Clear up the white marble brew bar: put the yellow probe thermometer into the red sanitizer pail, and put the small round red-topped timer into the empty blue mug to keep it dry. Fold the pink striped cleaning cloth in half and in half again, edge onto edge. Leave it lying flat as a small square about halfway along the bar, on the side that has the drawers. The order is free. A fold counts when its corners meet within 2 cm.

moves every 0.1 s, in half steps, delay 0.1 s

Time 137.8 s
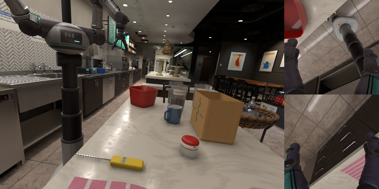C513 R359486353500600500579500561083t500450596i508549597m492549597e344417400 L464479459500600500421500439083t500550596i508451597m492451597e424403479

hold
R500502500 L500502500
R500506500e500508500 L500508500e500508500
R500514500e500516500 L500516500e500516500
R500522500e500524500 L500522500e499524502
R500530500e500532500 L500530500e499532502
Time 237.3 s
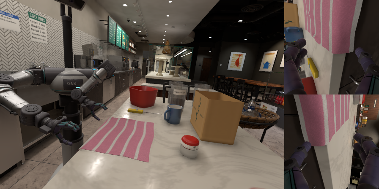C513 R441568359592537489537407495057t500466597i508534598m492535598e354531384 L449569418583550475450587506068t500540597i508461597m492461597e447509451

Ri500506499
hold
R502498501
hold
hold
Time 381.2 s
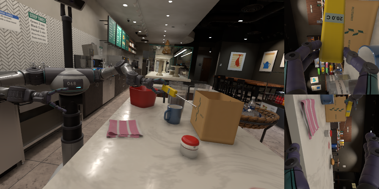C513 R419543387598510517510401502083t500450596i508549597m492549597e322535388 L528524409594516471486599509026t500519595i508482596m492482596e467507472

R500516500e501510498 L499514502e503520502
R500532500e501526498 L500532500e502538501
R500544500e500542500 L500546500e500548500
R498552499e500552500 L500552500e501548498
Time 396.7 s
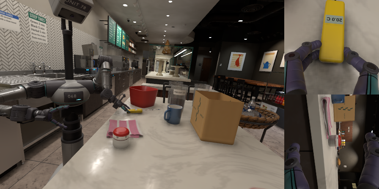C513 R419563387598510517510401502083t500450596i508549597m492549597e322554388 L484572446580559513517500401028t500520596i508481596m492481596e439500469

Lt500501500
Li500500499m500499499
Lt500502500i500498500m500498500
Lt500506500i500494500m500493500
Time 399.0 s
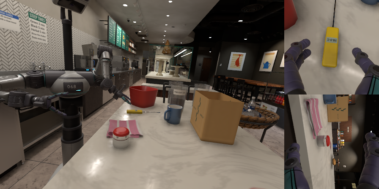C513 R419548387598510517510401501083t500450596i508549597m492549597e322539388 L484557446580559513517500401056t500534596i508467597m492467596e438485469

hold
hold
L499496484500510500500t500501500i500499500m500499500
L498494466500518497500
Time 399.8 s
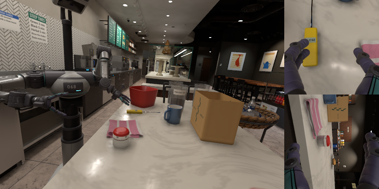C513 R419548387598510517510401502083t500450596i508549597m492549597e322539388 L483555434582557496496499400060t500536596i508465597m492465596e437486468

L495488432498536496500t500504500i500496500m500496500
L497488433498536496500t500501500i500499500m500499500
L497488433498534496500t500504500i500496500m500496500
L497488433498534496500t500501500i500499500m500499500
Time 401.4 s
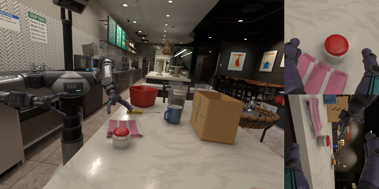C513 R419548387598510517510401501083t500450596i508549597m492549597e322539388 L481547374542546422412500453083t500548596i508453597m492453597e445504454

L504530474t500502500
L506532482
L504520491
L501508498
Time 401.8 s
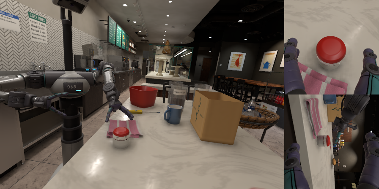C513 R419548387598510517510401501083t500450596i508549597m492549597e322539388 L482553369540546420410500456083t500550596i508450597m492451597e446511451

hold
L499500502500502500500
hold
hold
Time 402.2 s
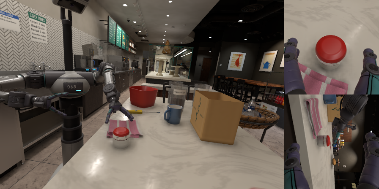C513 R419548387598510517510401502083t500450596i508549597m492549597e322539388 L482553369539546420410500456083t500550596i508450597m492451597e447511451

L505506494
L507514488
L509524481
L510528480t500498500i500502500m500501500
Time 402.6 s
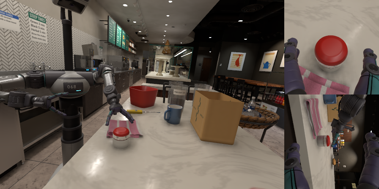C513 R419548387598510517510401502083t500450596i508549597m492549597e322539388 L483556367539546420410500456083t500550596i508450597m492451597e445516448

L507530480t500495502i500504501m500504502
L503530485t500499500i500501500m500502500
L501528491t500499501i500501500m500502501
L501522496t500494501i500504501m500505501
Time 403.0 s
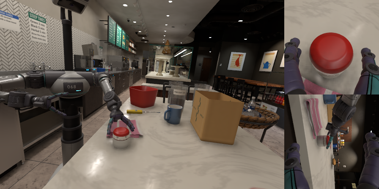C513 R419548387598510517510401502083t500450596i508549597m492549597e322539388 L484563364539546420410500456083t500548597i508453598m492454597e442526445

L500512497t500487503i500509502m500509502
Lt500485503i500511503m500511503
Lt500505497i500497498m500497498
Lt500505498i500497499m500497499
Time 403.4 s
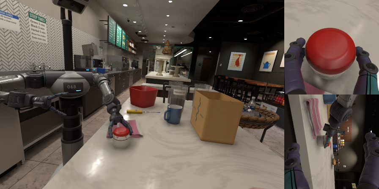C513 R419548387598510517510401502083t500450596i508549597m492549597e322539388 L484564363539546420410500456063t500536600i508461600m492462600e442528444

Lt500510496i500493497m500493497
Lt500501498i500500498m500500498
Lt500496499m500502499
Lt500493499i500503499m500504499
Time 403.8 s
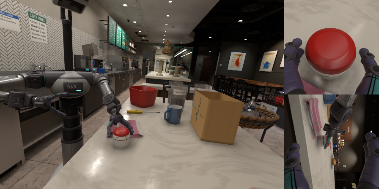C513 R419548387598510517510401501083t500450596i508549597m492549597e322539388 L484564363539546420410500456072t500541596i508458597m492459597e442528444

Lt500495500i500505500m500505500
Li500505500m500505500
Lt500499500i500506500m500505500
Lt500499500i500505500m500505500
Lt500498500i500505500m500505500
Lt500498500i500505500m500501500
Lt500497500i500505500m500499500
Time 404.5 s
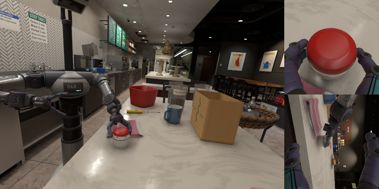C513 R419548387598510517510401502083t500450596i508549597m492549597e322539388 L484564363539546420410500456060t500536596i508466596m492465597e442528444

Lt500499500i500502500m500503500
Lt500493500i500506500m500507500
Lt500487500i500511500m500512500
Lt500485500i500513500m500512500
Lt500484499i500514499m500513499
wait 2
L507478510t500484499
L516454519
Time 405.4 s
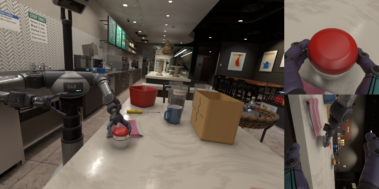C513 R419548387598510517510401501083t500450596i508549597m492549597e322539388 L484564364539546420410500456057t500535596i508468597m492467596e443526445

L520428527
L524416532
L527414537
L533418539500498500500
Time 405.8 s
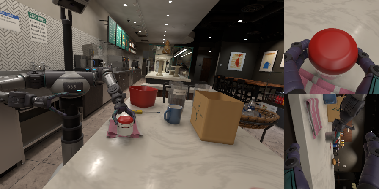C513 R419548387598510517510401501083t500450596i508549597m492549597e322539388 L489549370539546420410500456057t500536596i508468596m492468596e445511450

L540432544500494500500
L546450549500486500500
L557468554500478500500
L566484558500474500500
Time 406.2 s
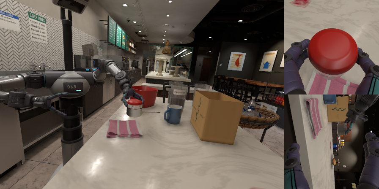C513 R419548387598510517510401501083t500450596i508549597m492549597e322539388 L498536379544546423413500450057t500536596i508468596m492468596e445503455

L571494562500472500500
L573498563500470500500
L573496563498470499500
L573498563500470500500
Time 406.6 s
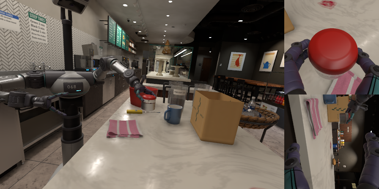C513 R419548387598510517510401502083t500450596i508549597m492549597e322539388 L513535393559546434426500433057t500536596i508468596m492468596e448502458

L574498564500470500500
L572498560500470500500
L569500558500470500500
L561500555501474498500
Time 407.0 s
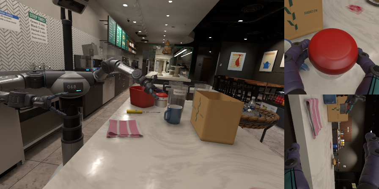C513 R419548387598510517510401502083t500450596i508549597m492549597e322539388 L527535405571546447440500420057t500536596i508468596m492468596e450505457

L557502551501484498500
L555506550
L553508549
L547506544
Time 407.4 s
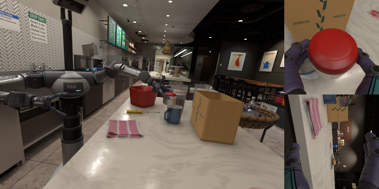C513 R419548387598510517510401502083t500450596i508549597m492549597e322539388 L540536417577546456451501413057t500536596i508468596m492468596e457511460

L537504537
L527504527
L515502516
hold
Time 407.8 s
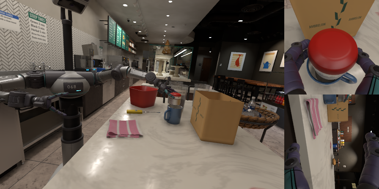C513 R419548387598510517510401502083t500450596i508549597m492549597e322539388 L548537425577546456450500413057t500536596i508468596m492468596e464515465

hold
L498498499
hold
L501506498
L502514497
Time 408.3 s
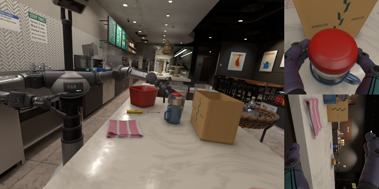C513 R419548387598510517510401502083t500450596i508549597m492549597e322539388 L549538425577546456450500413057t500536596i508468596m492468596e465516466

L501522498
L498528499
L500530500
L500532500
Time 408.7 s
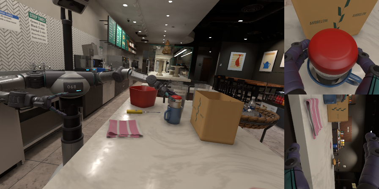C513 R419548387598510517510401502083t500450596i508549597m492549597e322539388 L549543425577546456450500413057t500536596i508468596m492468596e465518466

L499526502
L499520502
hold
L500502500
